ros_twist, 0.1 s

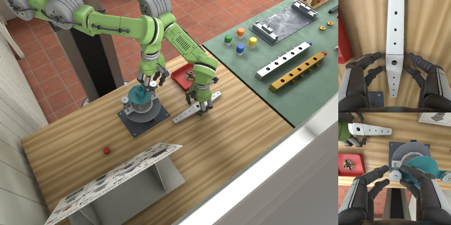R 513 62 177, 0 0 -100, 9 -100 0, 24, tips 18 -20 147, 18 20 147, -18 20 146, -18 -20 147. L 625 214 18, 0 0 -100, 100 0 0, 56, tips 18 36 147, 18 -36 147, -18 -36 147, -18 36 147. Base. Camera 1019 -218 901, -43 30 -85, 58 82 0

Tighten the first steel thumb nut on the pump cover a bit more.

right_twist: {linear: {x: 0.000, y: 0.000, z: 0.000}, angular: {x: 0.00, y: 0.00, z: 0.00}}
right_gripper: {position: 0.024}
right_thumb: {thumb_x: 0.000, thumb_y: 0.000, thumb_z: 0.000}
right_index: {index_x: 0.000, index_y: 0.000, index_z: 0.000}
right_middle: {middle_x: 0.000, middle_y: 0.000, middle_z: 0.000}
right_ring: {ring_x: 0.000, ring_y: 0.000, ring_z: 0.000}
left_twist: {linear: {x: 0.000, y: 0.000, z: 0.000}, angular: {x: 0.00, y: 0.00, z: 0.00}}
left_gripper: {position: 0.056}
left_thumb: {thumb_x: 0.000, thumb_y: 0.000, thumb_z: 0.000}
left_index: {index_x: 0.000, index_y: 0.000, index_z: 0.000}
left_middle: {middle_x: 0.000, middle_y: 0.000, middle_z: 0.000}
left_ring: {ring_x: 0.000, ring_y: 0.000, ring_z: 0.000}
cmd_vel: {linear: {x: 0.000, y: 0.000}, angular: {z: 0.00}}
